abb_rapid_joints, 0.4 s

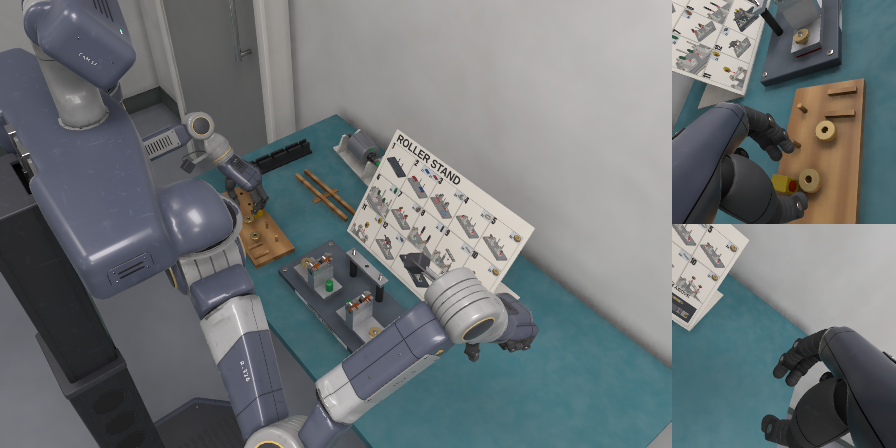R joints 96 70 -49 95 78 -94 -13, 370 -519 368, 0 0 -100, 100 0 0, 37, tips 15 21 124, 24 73 125, 6 73 125, -10 41 66, -22 39 60. L joints 100 32 -97 100 64 -75 -61, 377 240 75, 0 0 -100, -50 86 0, 40, tips 15 -19 124, 24 -74 125, 6 -74 125, -10 -40 66, -22 -39 60. Torso joints 735. Base. Camera -109 -775 1130, 42 56 -71, 79 -61 0
T_ROB_R: MoveAbsJ [96.4,69.6,-49.2,94.7,78.0,-94.0,-13.5], vmax, fine, tool0;
T_ROB_R: g_MoveTo 37.0;
T_ROB_R: Set_thumb [14.5,20.8,124.2];
T_ROB_R: Set_index [23.7,72.6,125.4];
T_ROB_R: Set_middle [6.0,72.9,124.9];
T_ROB_R: Set_ring [-9.9,40.6,65.7];
T_ROB_R: Set_little [-21.5,39.0,59.5];
T_ROB_L: MoveAbsJ [99.5,32.1,-97.2,99.6,64.2,-75.0,-61.3], vmax, fine, tool0;
T_ROB_L: g_MoveTo 40.0;
T_ROB_L: Set_thumb [14.9,-19.3,124.2];
T_ROB_L: Set_index [23.6,-74.1,125.2];
T_ROB_L: Set_middle [6.1,-74.5,124.9];
T_ROB_L: Set_ring [-10.0,-39.9,66.1];
T_ROB_L: Set_little [-21.6,-39.0,59.6];
Set_torso [734.9];
Set_base [0.0,0.0,0.0];

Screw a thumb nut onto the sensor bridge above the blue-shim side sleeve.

T_ROB_R: MoveAbsJ [96.4,69.6,-49.1,94.7,78.0,-94.0,-13.5], vmax, fine, tool0;
T_ROB_R: g_MoveTo 37.2;
T_ROB_R: Set_thumb [14.7,20.8,124.3];
T_ROB_R: Set_index [23.6,73.1,125.0];
T_ROB_R: Set_middle [6.7,72.1,125.1];
T_ROB_R: Set_ring [-9.9,40.6,65.8];
T_ROB_R: Set_little [-21.3,39.0,59.6];
T_ROB_L: MoveAbsJ [99.6,31.8,-97.6,98.9,63.8,-74.4,-61.8], vmax, fine, tool0;
T_ROB_L: g_MoveTo 39.7;
T_ROB_L: Set_thumb [15.2,-18.9,125.0];
T_ROB_L: Set_index [23.5,-74.1,125.2];
T_ROB_L: Set_middle [6.1,-74.6,124.9];
T_ROB_L: Set_ring [-10.1,-40.0,66.7];
T_ROB_L: Set_little [-21.4,-39.1,59.6];
Set_base [-0.1,0.0,0.0];
